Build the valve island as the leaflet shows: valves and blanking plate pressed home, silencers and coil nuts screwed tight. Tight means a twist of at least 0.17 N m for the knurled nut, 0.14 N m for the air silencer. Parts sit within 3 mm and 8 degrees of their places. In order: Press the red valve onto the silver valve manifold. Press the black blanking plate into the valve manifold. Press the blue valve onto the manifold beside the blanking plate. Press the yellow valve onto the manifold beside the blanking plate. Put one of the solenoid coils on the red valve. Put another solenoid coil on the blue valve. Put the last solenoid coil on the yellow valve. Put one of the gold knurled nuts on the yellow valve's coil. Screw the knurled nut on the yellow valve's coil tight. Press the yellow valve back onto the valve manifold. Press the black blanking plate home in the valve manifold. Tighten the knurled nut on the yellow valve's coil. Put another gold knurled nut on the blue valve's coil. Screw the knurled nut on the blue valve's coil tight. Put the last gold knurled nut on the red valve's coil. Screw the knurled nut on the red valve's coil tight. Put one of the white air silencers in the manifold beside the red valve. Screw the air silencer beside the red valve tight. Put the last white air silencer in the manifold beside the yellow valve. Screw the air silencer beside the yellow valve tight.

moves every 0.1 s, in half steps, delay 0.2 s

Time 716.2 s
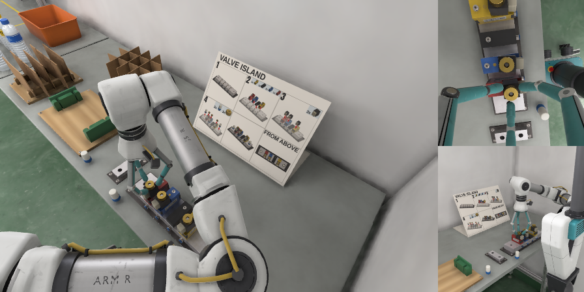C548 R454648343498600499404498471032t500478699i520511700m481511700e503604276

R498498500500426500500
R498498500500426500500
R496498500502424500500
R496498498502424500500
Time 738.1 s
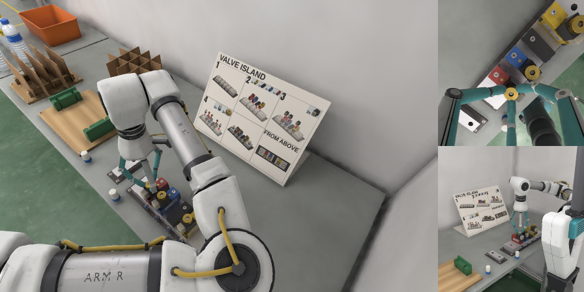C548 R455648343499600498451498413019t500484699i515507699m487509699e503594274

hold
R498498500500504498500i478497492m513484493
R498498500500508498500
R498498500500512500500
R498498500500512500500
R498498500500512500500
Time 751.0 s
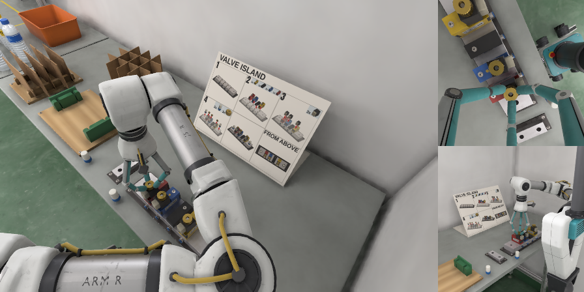C548 R454649343498600500401498517019t500483699i513509699m487509699e504593272

R498498500500518500500t501513496i482490493m515491494
R496498500500518500500
R496498500500516500500
hold
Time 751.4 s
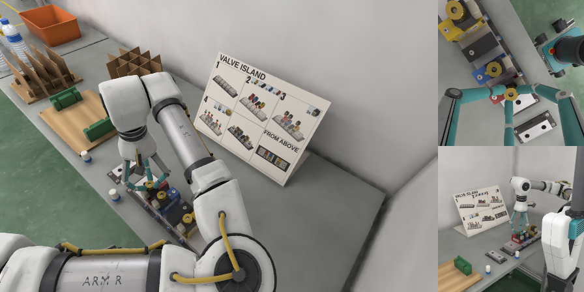C548 R454649343498600500404498526019t500484699i514508699m485505699e504593272

Rt501513496i481492493m515491494
hold
hold
hold
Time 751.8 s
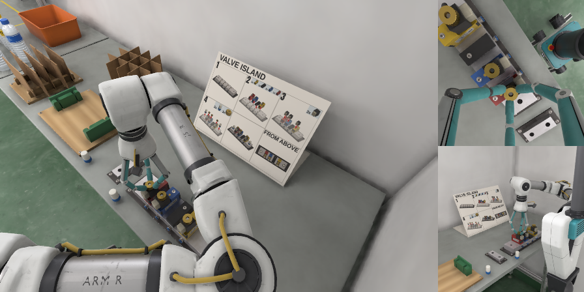C548 R454649343498600500405498532019t500484699i514507699m486506699e504593272

R498498498500504500500
R496498500500508500500
R496498500500514500500t501512496m516491494
R496498500500516500500
R498498498500518500500
R498498498500516500500
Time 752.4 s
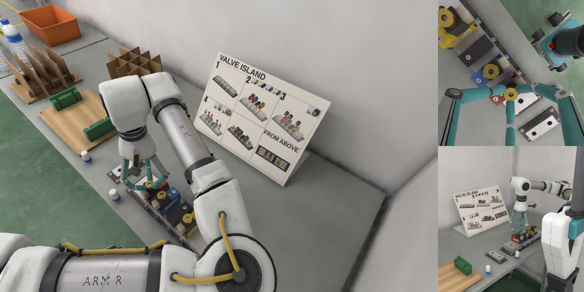C548 R454649343498600500407498538019t500484699i514507699m486507699e504593272

R498498498500516500500
R496498500500516498500
R496498500500514498500
Rt501512496i479495493m515488494
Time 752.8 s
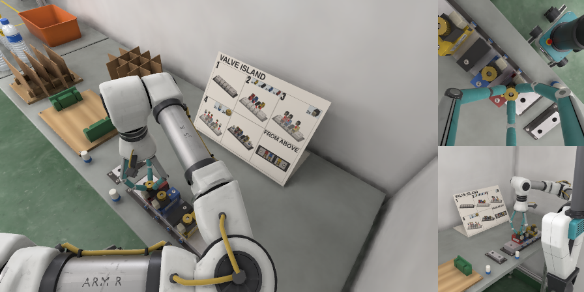C548 R454649343498600501412498547019t500484698i515506699m487509699e504593271

R496498498500504500500
hold
hold
R496498500t501512496i479497493m515486493
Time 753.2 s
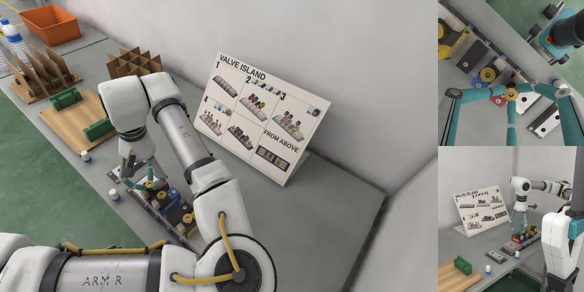C548 R454649343498600501413498550019t500484698i515506699m487509699e504593271

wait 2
R496498500500504500500t501512496i478497493
R496498500500510500500t501512496
R496498500500514500500t501512496i478498493
R498498500500516500500t501512496m514485493
R496498500500516500500t501512496
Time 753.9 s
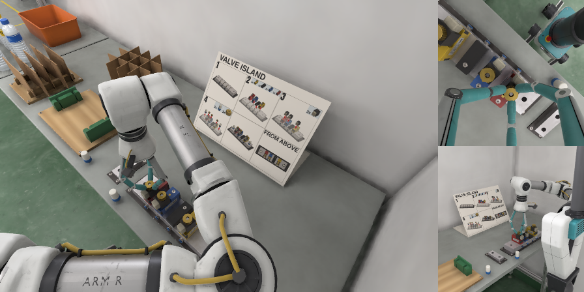C548 R454649343498600501415498552019t500484698i515506699m487509699e504593271

R496498500500518500500t501512496i477499493
R496498502500514500500t501512496m514484493
Rt501512496i478500493
Rt501512496i478501493m514483493
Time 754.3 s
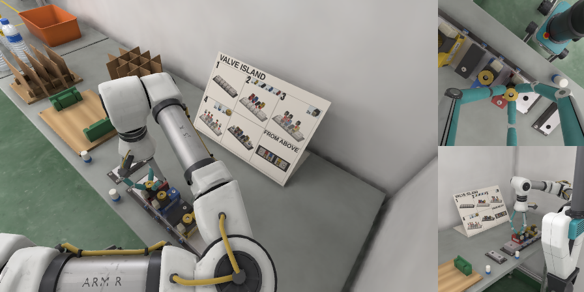C548 R454649343498600501420498560019t500484698i514506699m486510699e504593271

Rt501512496
Rt501512496m514482493
Rt501512496
Rt501512496
Rt501512496
Rt501512496m513481492
Rt501512496
R498498502500504498500t501512496
R498498502500506498500t501512496
R498498500500508500500t501512497
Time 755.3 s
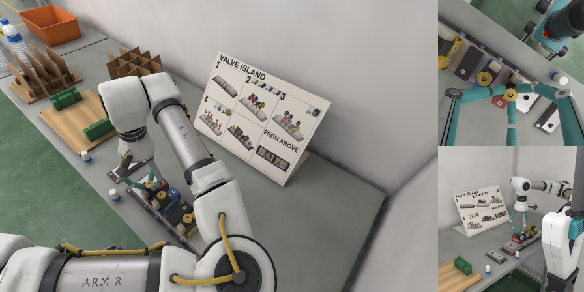C548 R454649343498600501422498562019t500484698i514506699m486509699e504593272

R500498500500508500500t501512497
R498498500t501511497m519490493
hold
hold
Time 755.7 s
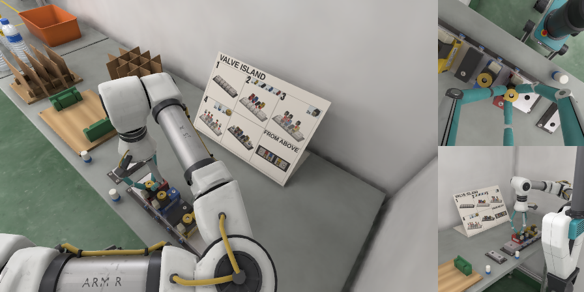C548 R454649343498600501424498565019t500486698i514507699m483504699e504593271

Rt501510497m519490493
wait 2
R496498500500506500500t501509497m519491493
R496498500500510500500
R496498500500516500500
R496498502500518500500
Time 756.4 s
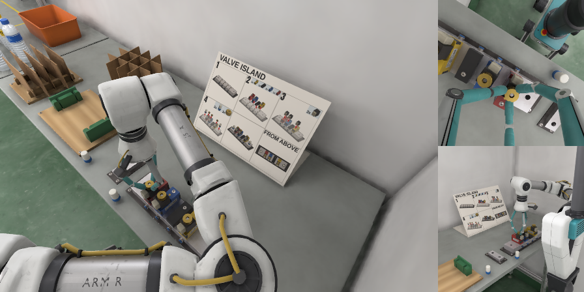C548 R454649343498600501426498567019t500486698i514507699m484506699e504593271

R496498502500518500500t501508497m520491492
R496498502500518500500
R496498500500516500500
hold
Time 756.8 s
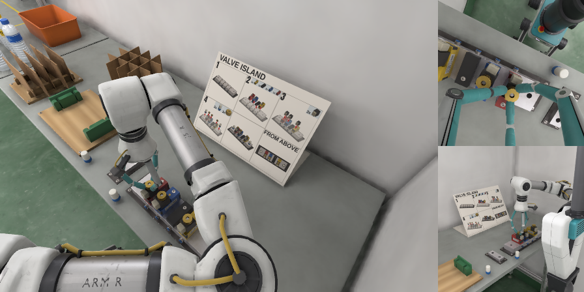C548 R454649343498600501433498574019t500486698i515507699m485508699e504593271

Rt501509498i481493494m520491493
hold
Rt501509498i481492493
Rt501509497i480491492
hold
Rt501509497m520492493
Rt501509497i481491493
hold
R496498500500504500500
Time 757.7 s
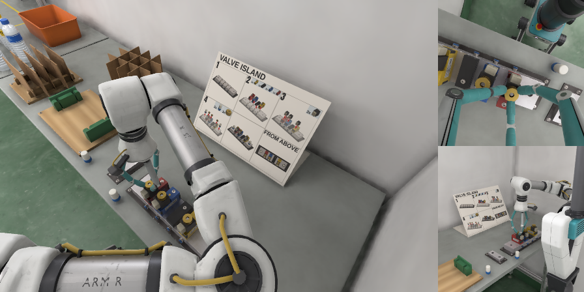C548 R454649343498600501436498577019t500485698i513511699m486508699e504593271

R496500500500508500500
R492500501500510498500t501509497i482490493m521493492e499466488
R490500501500510498500e496414482
R494498501500512500500e489372471
R492500499500514502500i480490492m520493493e479354472
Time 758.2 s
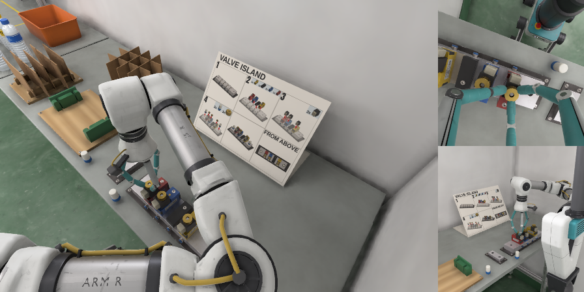C548 R454649343498600501440498580019t500485698i513510699m486509699e503587271

R496498500500498500500i481491493e501520494
Re510582503
hold
hold
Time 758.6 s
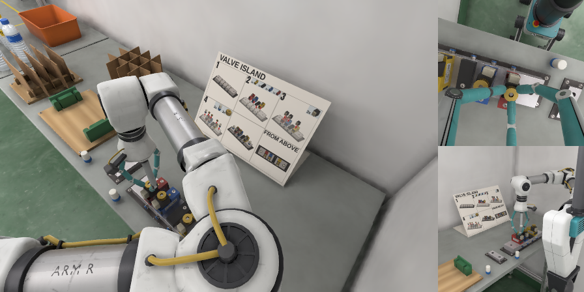C548 R453649344499600501442499582019t500484699i512508699m486509699e503578270

hold
hold
R494498501e499492492
R490498503e493444491
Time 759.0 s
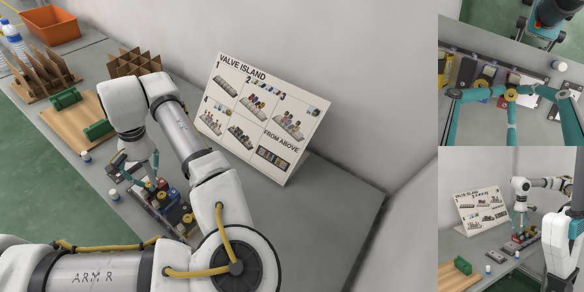C548 R454649343499600501441499581019t500484698i513509699m487509699e503584270

R492500501500506500500e485392485
R494500501500512500500e472356482
R494500499500516500500e459344486
R498500498500518500500e447352489
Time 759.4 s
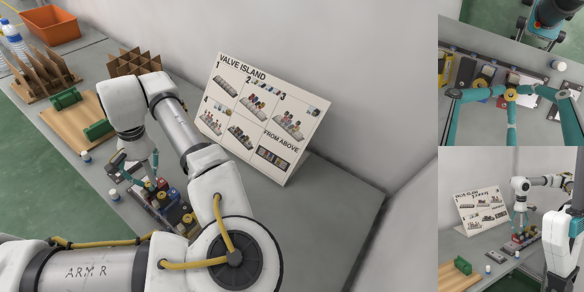C548 R453649344499600501442499582019t500484698i513508699m486509699e501568270

R498496502500496500500t500512497i483492494m519491493e507524489
R496496500e535608491
hold
Ri484494494m519489492
